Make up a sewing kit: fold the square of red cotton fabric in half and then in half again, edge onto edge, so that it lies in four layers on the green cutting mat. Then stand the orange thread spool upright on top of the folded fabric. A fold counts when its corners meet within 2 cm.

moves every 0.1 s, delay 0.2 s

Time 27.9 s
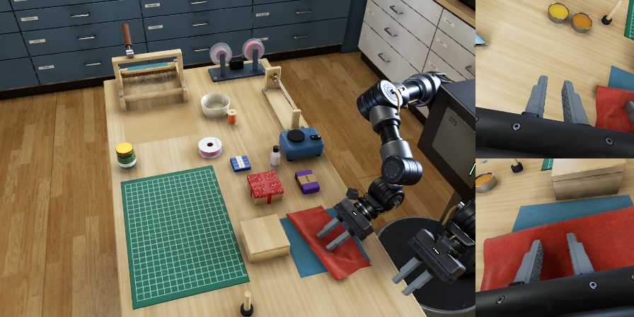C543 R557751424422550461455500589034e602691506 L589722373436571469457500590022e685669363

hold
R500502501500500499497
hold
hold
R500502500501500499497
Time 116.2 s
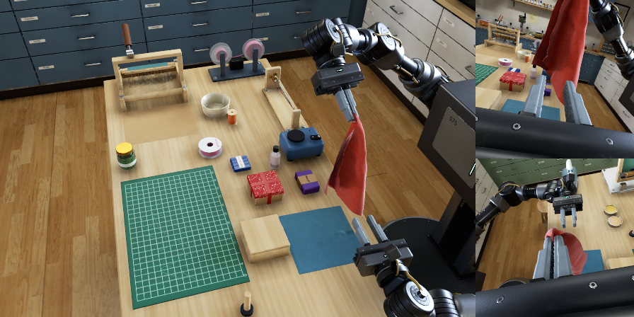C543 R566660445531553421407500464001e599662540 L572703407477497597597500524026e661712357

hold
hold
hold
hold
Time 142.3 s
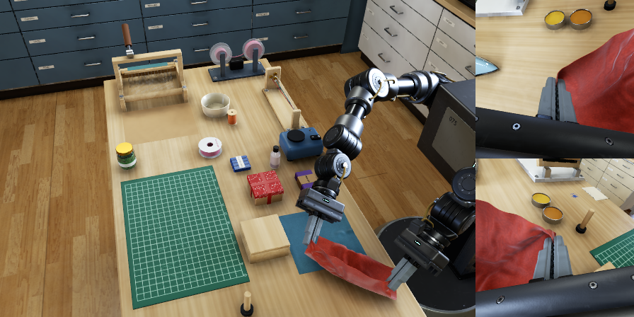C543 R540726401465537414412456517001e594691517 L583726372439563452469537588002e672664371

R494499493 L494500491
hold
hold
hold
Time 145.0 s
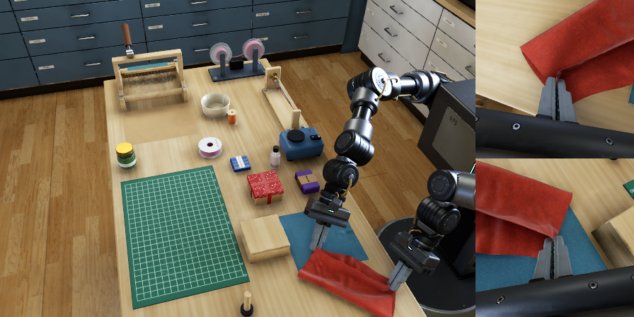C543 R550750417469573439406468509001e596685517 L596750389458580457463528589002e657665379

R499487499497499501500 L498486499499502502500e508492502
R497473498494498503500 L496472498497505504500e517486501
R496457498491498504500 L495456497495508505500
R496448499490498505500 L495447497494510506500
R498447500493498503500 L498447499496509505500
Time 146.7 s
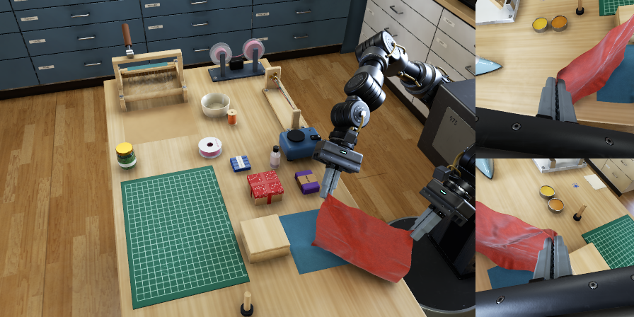C543 R550704418468556423408461509001e599667529 L595704390438568461481534592002e684651378

R484527477492500504500 L485528477499497502500
R485530477491500504500 L486530478498496503500
R486532478491500504500 L486532477498495504500
R488529482493500503500 L488528482498495503500
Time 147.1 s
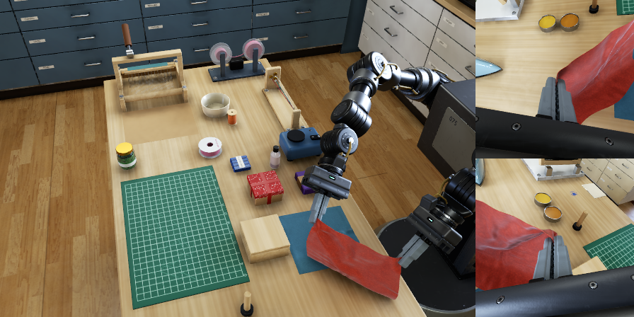C543 R543716408466545418410458514001e594681522 L588716379438566457475535590002e678659373

R491521487495500502500 L491521487498496502500e488509498
R496510493497500501500 L496510494e494504500
R500503498498500501500 Le499501500
hold
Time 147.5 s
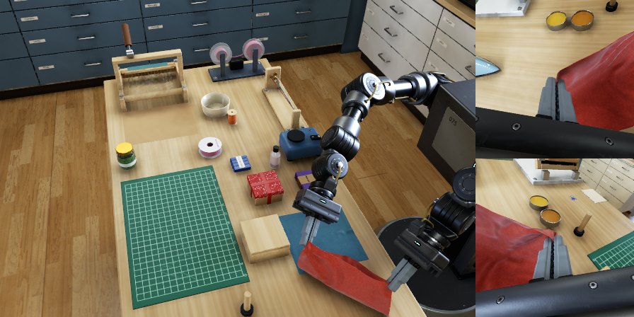C543 R540726402465538414411457517001e593693518 L584725373439563453470537588002e672663372

hold
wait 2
R500499501 L500500500
R500498501
hold
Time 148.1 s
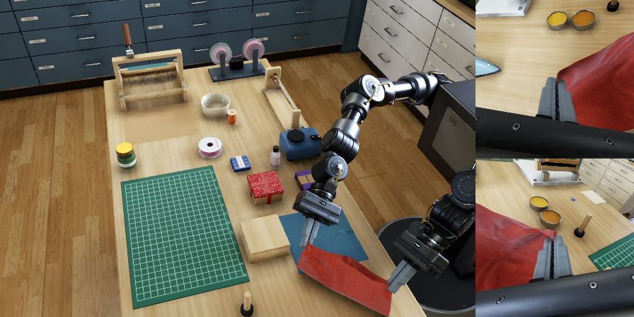C543 R540726402465537414412456517001e592693518 L585725373439563453470537588002e673663372

hold
R500500500
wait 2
R502515501504501499500 L502514501502497498500
R504529503507501497500 L504529504504495496500
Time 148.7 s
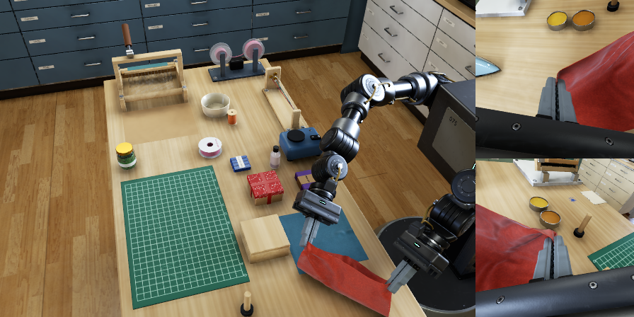C543 R540725402465537414412456517001e592693518 L584725373439563453470537588002e672663372

R508534509510501495500 L508534510504495494500
R511532516513502494500e504489501 L513532517505496494500
R515525522514503494500 L517526523505496494500
R517522524514503494500 L519522525505496495500
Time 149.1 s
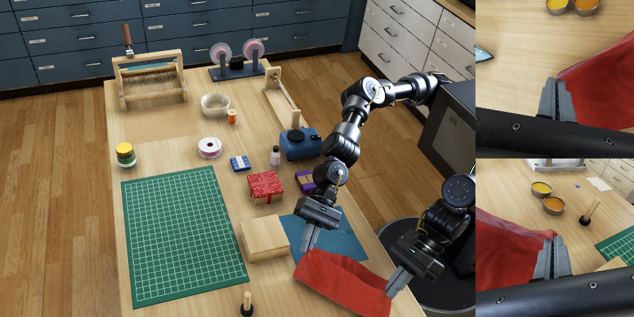C543 R542736404466548419410459514001e593692517 L587737376445569452467534588002e666665373

R516520523514502494500 L517520525504497495500
R513519522513502494500 L515519522504497495500e487495513
R511514517510502495500 L511515517504497495500
R509512513508502496500 L509512513504497496500
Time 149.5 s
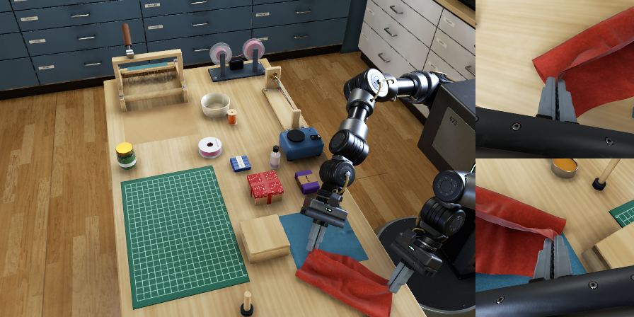C543 R548746414468566432407464509001e594686519 L594746386453576455465531588002e659664378

R504507506 L505508507
R502503502502500499500
hold
R500499500
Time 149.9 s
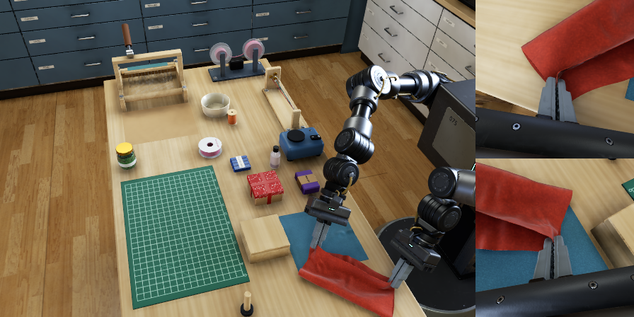C543 R551750418469573439406468509001e595685518 L597750391458579457463528588002e657664380

hold
hold
hold
R497500499 L500500504
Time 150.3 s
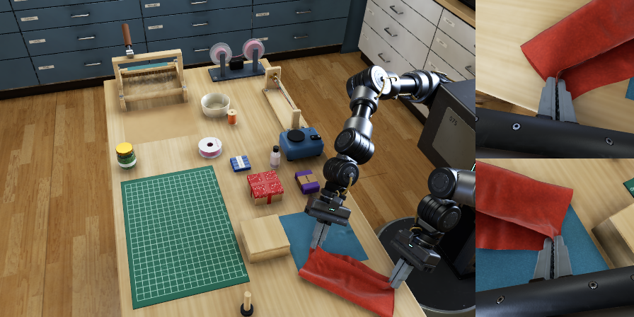C543 R551750418470573439406468508001e595685518 L597750391458580457463528588002e657664380

R494500499 L499500508
hold
R498500500
hold
hold
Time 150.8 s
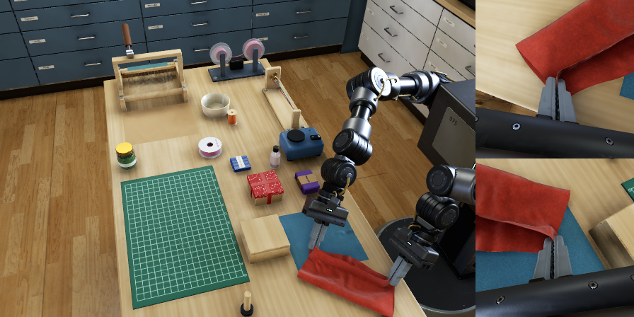C543 R549750418470573439406468508001e595686517 L596750393458580457463529588002e656664382

hold
hold
R501499500500500500514 L500500501500500500514
hold
hold
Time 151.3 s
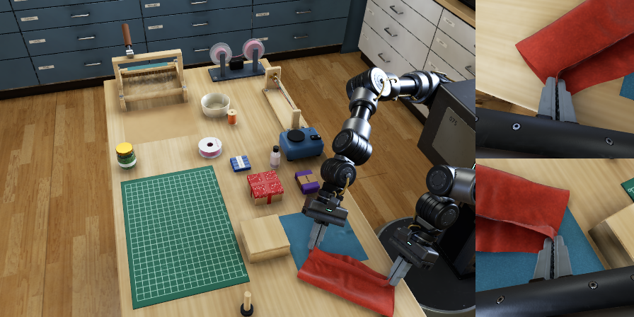C543 R549750418470573439406468508001e595686517 L596750393458580457463528588002e656664382

hold
hold
hold
hold
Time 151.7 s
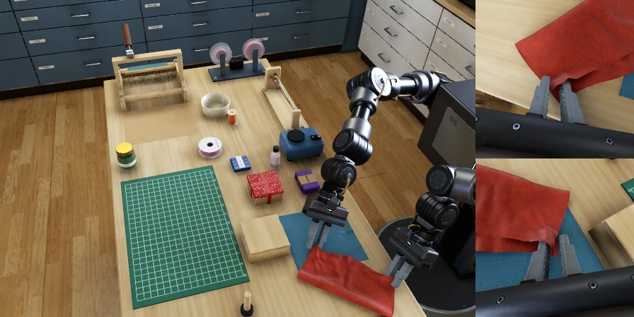C543 R549750418470573439406468508015e595686517 L596751393458580457463528588016e655664382

hold
R503498508499501500500 L506497506
R507494517497503499500 L512493512501499502500e505484512
R512484525494507496500 L518482517502497506500e514472518
R515474528490511493500 L523473520504495510500e522469517
R516466527487514491500 L525466518506494512500e531471511
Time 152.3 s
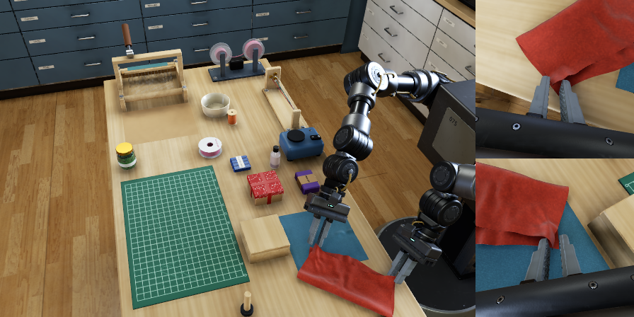C543 R552747424468571437405471514015e593681525 L600747397455579457460526588016e658657386

R514466522487514490500 L522466513507493511500e535475506
R508477513491509493500 L513478507505495507500e525484503
R503492504496504497500 Le510494501
L499500500
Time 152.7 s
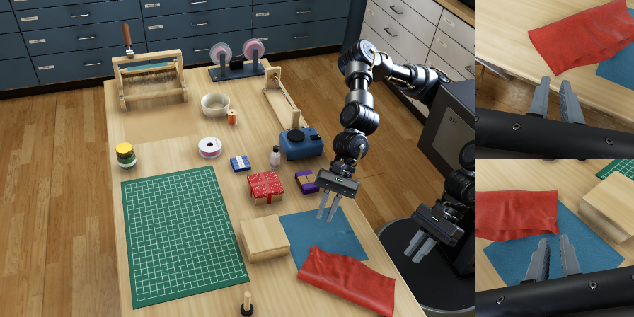C543 R557734433465564432407486535015e590675540 L609735403447574459450512586016e670647390

L499500499500500500500
hold
hold
L500500500
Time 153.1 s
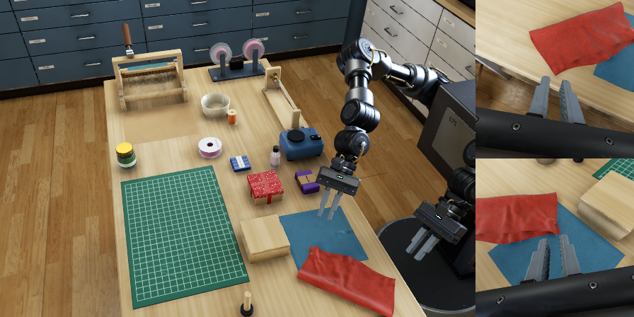C543 R557735433465564432408487536015e590675540 L609735403447574459450512586016e670647390

hold
R499501500 L499501500
L499500500
hold
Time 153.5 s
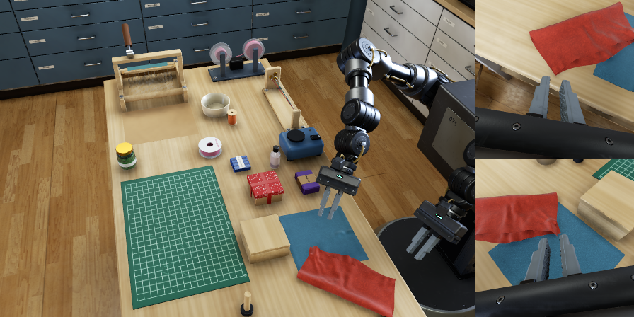C543 R557735433465564432407487536015e590675540 L609735403447574459450512586016e670647390

hold
hold
R504501488499501499524 L500497495502501503500e515492500
R508502474497502499500 L500493490504502506500e534482504
R514503457495503498500 L501488481506504510500e551486494
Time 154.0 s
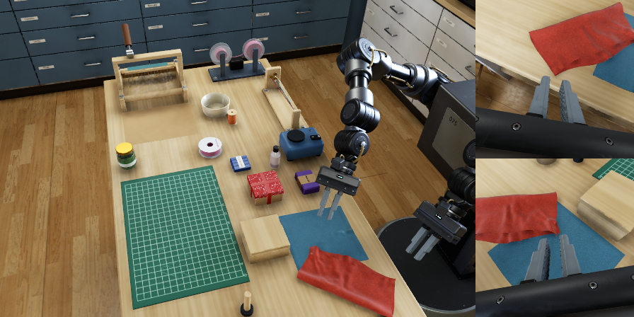C543 R557735433465564432408487536015e590675539 L609735403447574459450511586016e672646390

R517504447493503497500 L500485475509505513500e558511462
R516505445493503497500 L499487472512505515500e557547429
R514507448494503497500 L498491470514505516500e555577416
R511509460495503498500 L498496469515505516500e553596424
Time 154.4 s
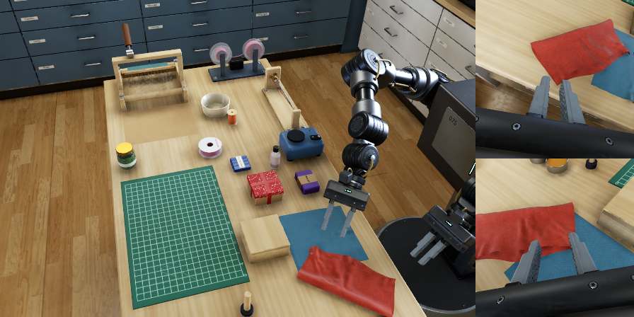C543 R563736415464560428409493540039e595681522 L609729395434568470454495589016e694651376

R508509473496502499500 L497498471516504516500e549604441
R505512480497501499500 L496499471519503516500e544614456
R504515481 L495500469522503516500e537611475
R502518484499500500500 L497501473519502512500
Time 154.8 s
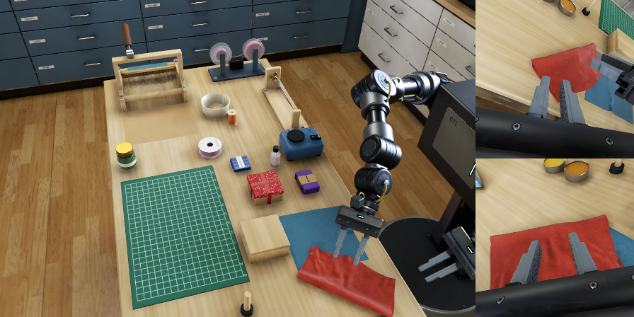C543 R567741398464557426410499543039e599689510 L607728381416554491466461586016e715693350

R501517489499500500500 L499501482512501508500
R499515496 L499498494505500504500
R499515499
R499514498
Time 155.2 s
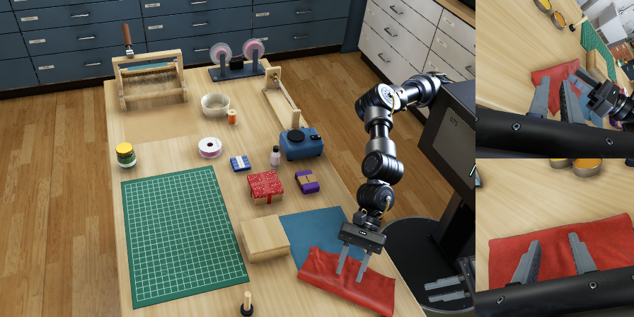C543 R568747393464556426410500543039e601695505 L607728372410543502474442577016e723716348

R499511498
R499506499
hold
R500504500 L499501500501500500500
